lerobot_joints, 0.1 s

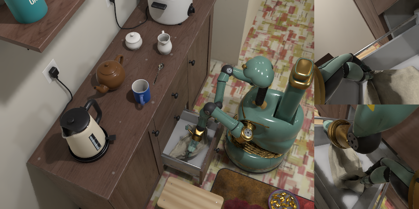R joints 116 -8 62 105 74 51 -68, 324 101 259, -20 12 -97, 96 23 -16, 0, tips 12 34 106, 17 41 105, 2 39 106. L joints 117 -11 -2 112 99 46 10, 359 301 203, 20 26 -94, 16 -96 -23, 0, tips 12 -34 105, 18 -45 106, 3 -43 105. Torso joints 33. Camera 16 1059 2068, 30 -46 -84, -90 -42 -10
{"right_j1.pos": 115.7, "right_j2.pos": -7.6, "right_j3.pos": 62.4, "right_j4.pos": 105.4, "right_j5.pos": 74.3, "right_j6.pos": 51.2, "right_j7.pos": -67.6, "right_grip.pos": 0, "right_thumb_x.pos": 11.6, "right_thumb_y.pos": 33.9, "right_thumb_z.pos": 105.9, "right_index_x.pos": 17.3, "right_index_y.pos": 40.9, "right_index_z.pos": 105.1, "right_middle_x.pos": 2.4, "right_middle_y.pos": 39.2, "right_middle_z.pos": 106.4, "left_j1.pos": 117.1, "left_j2.pos": -10.7, "left_j3.pos": -1.8, "left_j4.pos": 111.8, "left_j5.pos": 99.1, "left_j6.pos": 46.3, "left_j7.pos": 10.2, "left_grip.pos": 0, "left_thumb_x.pos": 12.3, "left_thumb_y.pos": -33.7, "left_thumb_z.pos": 105.4, "left_index_x.pos": 17.6, "left_index_y.pos": -44.7, "left_index_z.pos": 106.1, "left_middle_x.pos": 2.9, "left_middle_y.pos": -42.5, "left_middle_z.pos": 105.1, "t1.pos": 33.2}

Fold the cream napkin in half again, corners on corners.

{"right_j1.pos": 115.8, "right_j2.pos": -7.1, "right_j3.pos": 62.1, "right_j4.pos": 106.4, "right_j5.pos": 72.7, "right_j6.pos": 51.1, "right_j7.pos": -65.8, "right_grip.pos": 0, "right_thumb_x.pos": 13.8, "right_thumb_y.pos": 48.9, "right_thumb_z.pos": 101.2, "right_index_x.pos": 16.5, "right_index_y.pos": 31.6, "right_index_z.pos": 101.4, "right_middle_x.pos": 3.6, "right_middle_y.pos": 34.0, "right_middle_z.pos": 103.6, "left_j1.pos": 122.9, "left_j2.pos": -10.2, "left_j3.pos": -1.6, "left_j4.pos": 121.7, "left_j5.pos": 80.6, "left_j6.pos": 46.3, "left_j7.pos": 19.3, "left_grip.pos": 1, "left_thumb_x.pos": 13.0, "left_thumb_y.pos": -42.7, "left_thumb_z.pos": 103.0, "left_index_x.pos": 17.4, "left_index_y.pos": -36.8, "left_index_z.pos": 103.7, "left_middle_x.pos": 3.4, "left_middle_y.pos": -40.4, "left_middle_z.pos": 104.4, "t1.pos": 33.7}
